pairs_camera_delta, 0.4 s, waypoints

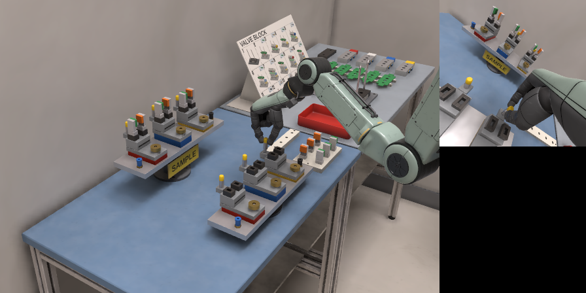R 133 -24 1562, 0 87 50, -83 -28 48, 0, tips 19 41 148, 22 67 150, 8 53 76, -13 51 68. Base. Camera 1763, 0 -87 -50

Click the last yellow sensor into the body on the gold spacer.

position x=-1 y=+4 z=+3 rotation rx=+0.0 ry=+0.0 rz=+0.1 grip=-1 thumb thumb_x=+2 thumb_y=+16 thumb_z=-5 index index_x=+2 index_y=-17 index_z=-7 middle middle_x=+0 middle_y=+0 middle_z=+0 ring ring_x=+0 ring_y=+0 ring_z=+0 | base forward=+0 left=+0 turn_left=+0.0
